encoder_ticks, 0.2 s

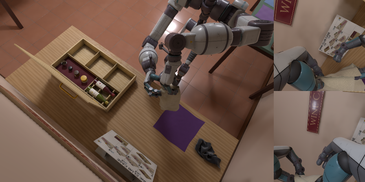R joints 62 7 -24 94 56 -21 79, 862 97 1283, 15 91 40, 99 -16 0, 36, tips 21 31 152, 30 87 154, 5 88 154. L joints 150 19 -118 74 83 -89 37, 854 154 1353, -12 57 -81, -99 -6 11, 0, tips 22 -50 152, 30 -69 154, 6 -68 153. Torso joints 480. Base. Camera 1327 168 2197, -37 -18 -91, -59 81 8
2756,2123,1780,3119,2682,1810,2945,36,21,31,152,30,87,154,5,88,154,3756,2262,709,2894,2989,1035,2465,0,22,-50,152,30,-69,154,6,-68,153,480,0,0,2048

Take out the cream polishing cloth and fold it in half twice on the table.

2757,2123,1780,3119,2684,1811,2944,42,22,26,153,30,89,155,5,89,155,3756,2262,709,2894,2989,1035,2465,0,23,-59,149,30,-61,151,6,-67,153,480,0,0,2048
